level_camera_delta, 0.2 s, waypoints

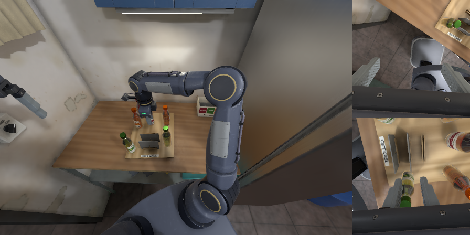R -138 470 407, 0 100 0, -2 0 100, 32. L -425 233 198, 0 100 0, 91 0 42, 110. Base. Head -25 48. Camera 707, 0 74 67, 100 0 0

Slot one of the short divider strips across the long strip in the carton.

R493540496499499500500 L500500500500500500500 B500500500
